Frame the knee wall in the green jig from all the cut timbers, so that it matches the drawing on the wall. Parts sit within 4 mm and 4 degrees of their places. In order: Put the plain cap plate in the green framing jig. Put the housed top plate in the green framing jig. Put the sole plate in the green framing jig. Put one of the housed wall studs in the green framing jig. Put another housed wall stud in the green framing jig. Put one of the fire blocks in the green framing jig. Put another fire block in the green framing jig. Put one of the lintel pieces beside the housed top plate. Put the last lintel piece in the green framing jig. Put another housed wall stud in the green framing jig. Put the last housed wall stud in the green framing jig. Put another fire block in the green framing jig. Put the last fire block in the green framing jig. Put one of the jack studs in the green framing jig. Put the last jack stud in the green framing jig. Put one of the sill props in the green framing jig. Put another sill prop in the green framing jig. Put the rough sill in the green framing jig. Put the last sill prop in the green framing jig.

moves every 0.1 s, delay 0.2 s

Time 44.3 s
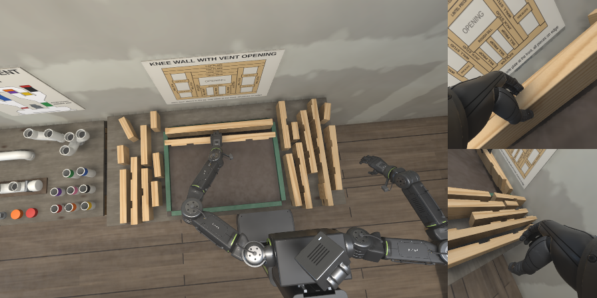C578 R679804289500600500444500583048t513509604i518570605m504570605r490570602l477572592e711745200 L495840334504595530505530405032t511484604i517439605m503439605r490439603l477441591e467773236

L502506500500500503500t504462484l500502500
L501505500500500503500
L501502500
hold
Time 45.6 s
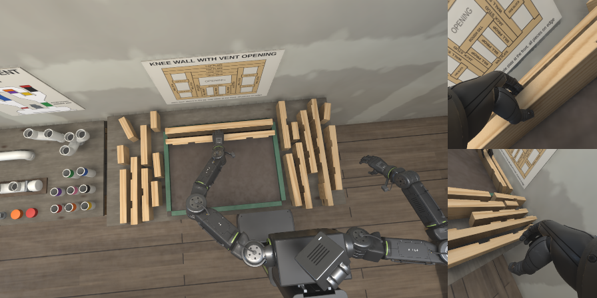C578 R679804289501600500444500583048t513509604i518570605m504570605r490570602l477572592e711745200 L496845338498596529503530405032t512484604i517439605m503439605r490440602l477441591e471776240

L501497504
L501498503e505498507
L501498501
L501498499
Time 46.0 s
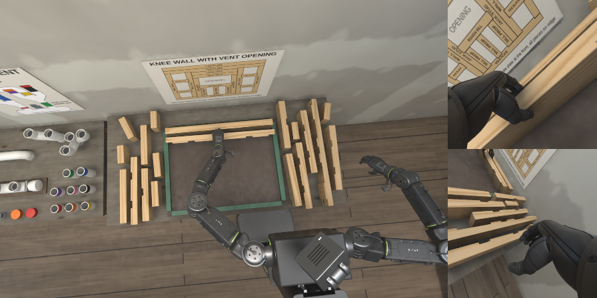C578 R679804289501600500444500583048t513509604i518570605m504570605r490570602l477572592e711745200 L496846340498596529503529404032t512484604i517439605m503439605r490440602l477441591e473777242

L501498498
L501498498
hold
hold
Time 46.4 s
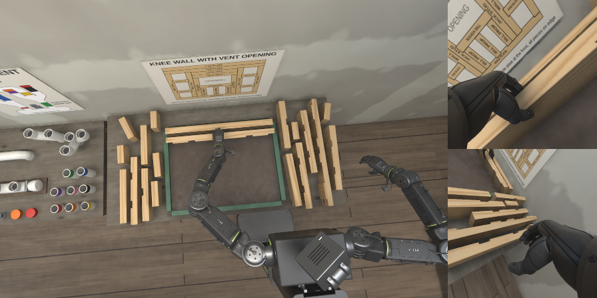C578 R679804289501600500444500583048t513509604i518570605m504570605r490570602l477572592e711745200 L496846340498596530503530405032t512484604i517439605m503439605r490440602l477441591e473776242

hold
R498501501500498500500 L501498498500500500500t502470490i500515496m500508497r500504499l499501500
R494504504500494500500 Lt501489498i500505499m500503499r500501500l500501500
R488508510500489500500 L501496498t500501500i500499500m500499500r500499500l500499500
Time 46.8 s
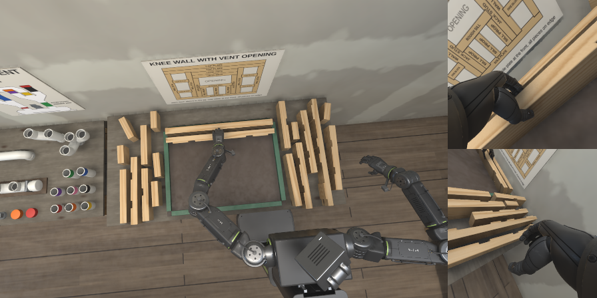C578 R679804289501600500443500582048t513509604i518570605m504570605r490570602l477572592e711745200 L496847340498596530503530405032t512484604i517439605m503439605r490440602l477441591e473777242

R483512514500484500500 L501495497501500500500t500501500i500499500m500499500r500498500l500498500
R478515518500481500500 L500493496503500500500t500501500i500498500m500498500r500498500l500497500
R475516520500479500500 L500492495505500501500t500501500i500498500m500497500r500497500l500497500
R473516522501478500500 L499493498505500501500t500505499i500495500m500495500r500495500l500493500
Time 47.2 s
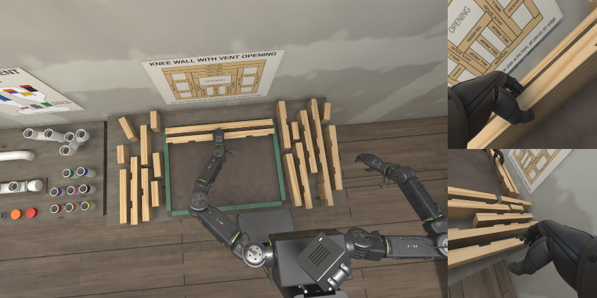C578 R674808294500600500430500572048t513509604i518570605m504570605r490570602l477572592e712751209 L496845340498595531503531405037t512487605i517437606m503437605r489438603l476440591e473776242

R473516522501478500500 L498494503504500500500t501507500i500492500m500492500r500492500l501491500
R473516522501478500500 L498496510503500500500t501505500i500494500m500495500r500494500l501494500
R473517522500478500500 L498497513t501501500i500498500m500498500l500496500
R473517523500478500500 L499493511l500497500
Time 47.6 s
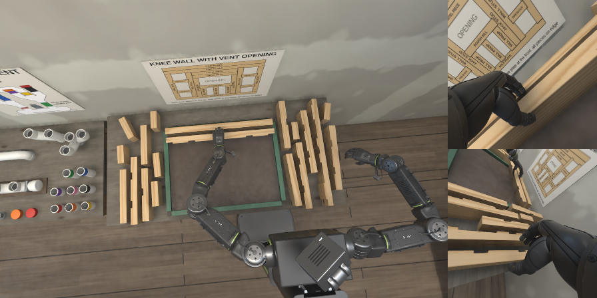C578 R665814302500600500414500550048t513509604i518570605m504570605r490570602l477572592e711762223 L496843341497593536503536407051t512493604i517430606m503430605r489430603l477431592e472778241

R474517523500478500500 L500487506499500500500t500498500
R474517523501478500500 L501481502493500499500
R474517522501478500500 L501476500487500499500
R474517521501478500500 L500474500482500499500
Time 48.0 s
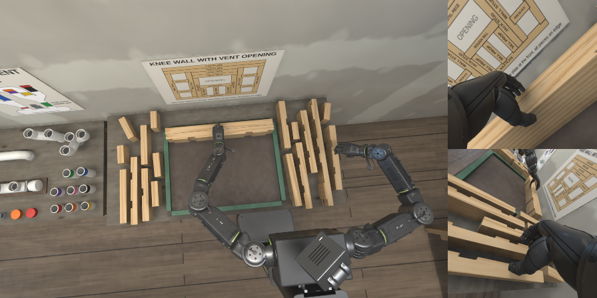C578 R656821310500600500403500525048t513509604i518570605m504570605r490570602l477572592e705773238 L496840344497594534503534406049t513491604i517430606m503430605r489430603l477428592e473775243

R475518520500479500500e470516540 L498474499480500499500
R479521518500482500500e473509534 L497474492481500499500
R484525514501487500500e477505528 L498475482483501499500
R490529508501492499500e483505518 L496479465488503499500
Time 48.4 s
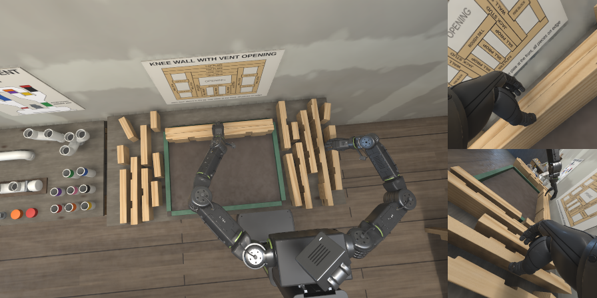C578 R647828318499600500400499500048t513509604i518570605m504570605r490570602l477572592e695780251 L496832343499599513503513401048t513491604i517430606m503430605r489430603l477428592e476760249

R495531503e488507511 L494482450492505499500
R498527499 L491485439496506499500
R500519498 L490486433498507500500
R500510498 L489487431498507500500e465506436
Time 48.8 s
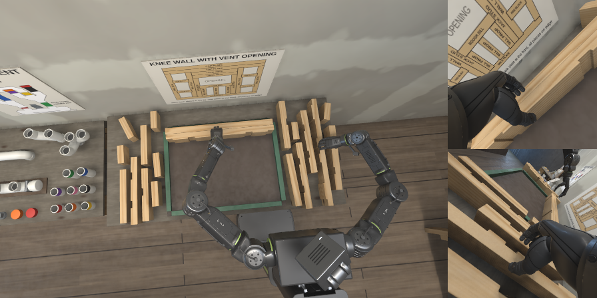C578 R645838320500600500400500493048t513509604i518570605m504570605r490570602l477572592e690782256 L494825329500600502499502400048t513491604i517430606m503430605r489430603l477428592e468753239

R500504499 L489486430499507500500
L489486431499506500500
L488486432499506500500
L487486433499507499500
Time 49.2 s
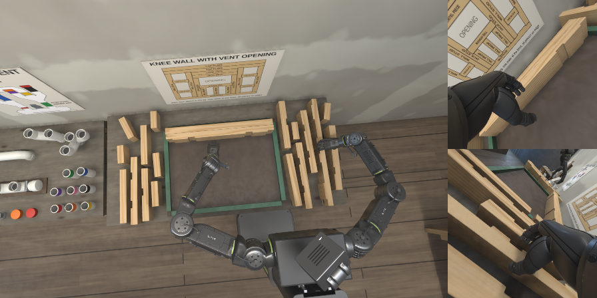C578 R644841320500600500400500493048t513509604i518570605m504570605r490570602l477572592e690783256 L490820305499600502491502400048t513491604i517430606m503430605r489430603l477428592e457756215

L485484436499508499500
L480481440499510500500
L473477445499512500500
L467474451499514500500
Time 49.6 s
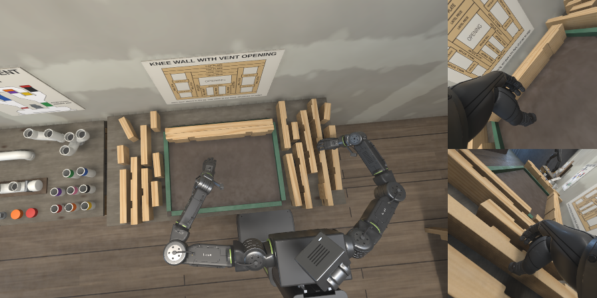C578 R645841320500600500400500493048t513509604i518570605m504570605r490570602l477572592e690783256 L485816286500600502484502401048t513491604i517430606m503430605r489430603l477428592e454761196

L463472458499515500500
L468477468499513500500e509515472
L478483477499510500500e506511484
L488491487
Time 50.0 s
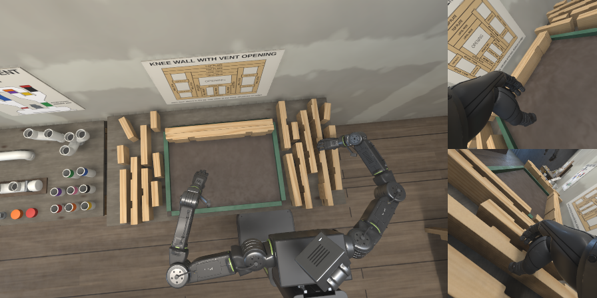C578 R644841320500600500400500493048t513509604i518570605m504570605r490570602l477572592e690783256 L473806268500600502466502406048t513491604i517430606m503430605r489430603l477428592e458769173

R501500499
hold
hold
hold
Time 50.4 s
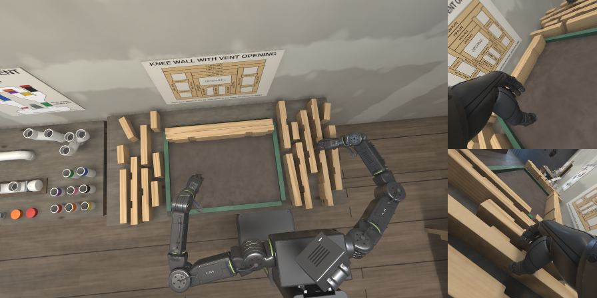C578 R645841320500600500400500493048t513509604i518570605m504570605r490570602l477572592e690783256 L470804265500600501462501408048t513491604i517430606m503430605r489430603l477428592e459771171

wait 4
R500502499500499500500 L501500499
R499505499
R498510498
R497515497500499500500
R498519498
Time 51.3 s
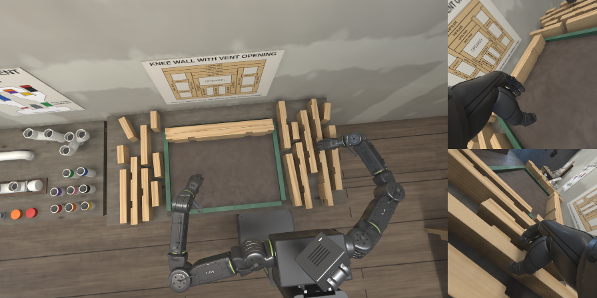C578 R644843320500600500400500492048t513509604i518570605m504570605r490570602l477572592e689783256 L470804265500600501462501407048t513491604i517430606m503430605r489430603l477428592e459771171

R499521498
R501517499
R501512498
R500506499 L500499499
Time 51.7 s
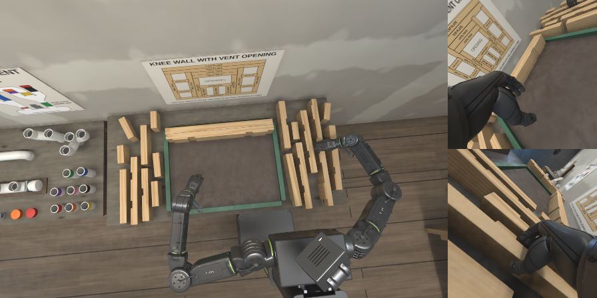C578 R644849320500600500400500491048t513509604i518570605m504570605r490570602l477572592e688786257 L470804265500600501462501407048t513491604i517430606m503430605r489430603l477428592e459771171

hold
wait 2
Rt500505500i500495500m500495500r500495500l500494500
hold
Rt500505500i500495500m500495500r500495500l500495500
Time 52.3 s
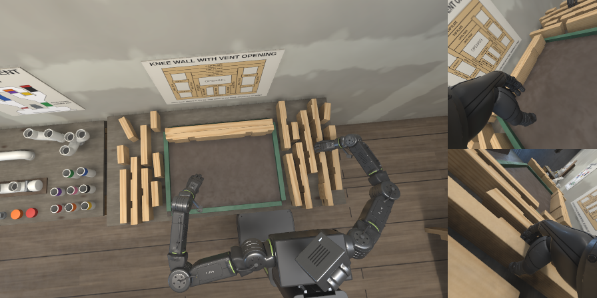C578 R644851320500600500400500491047t513509604i518569605m504569605r490570602l477572592e687787257 L470804265500600501462501407048t513491604i517430606m503430605r489430603l477428592e459771171

Rt500504500i500495500m500495500r500498500l500494500
Rt500504500i500495500m500495500r500500499l500494500
Rt500504500i500494500m500495500l500499500
Rt500504500i500494500m500495500r500501500l500501500
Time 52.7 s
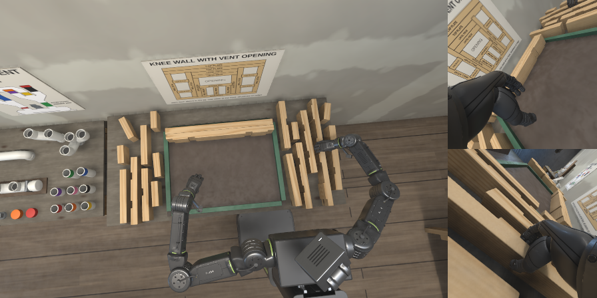C578 R643851320500600500400500491036t513514604i518563605m504563605r490566603l477565592e687787257 L470804265500600501462501407048t513491604i517430606m503430605r489430603l477428592e459771171

Rt500499500i500494500m500495500
Rt500501500i500498500m500499500
Rt501515497i500493498m500497499r500498500l500498500
Rt503529491i500485495m500493497r500496499
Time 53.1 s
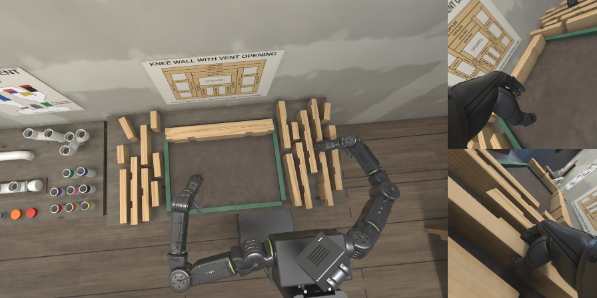C578 R643851320500600500400500491028t513517605i518557606m504557606r490567602l477565592e687787257 L470804265500600501462501407048t513491604i517430606m503430605r489430603l477428592e459771171

Rt504536484i499479492m500489495r500495499l500497500
Rm500489495r500495499l500496500
Rt504536484i499478491m500487495
R500497499l501496500
R500493499500499500500
R500485499500497501500
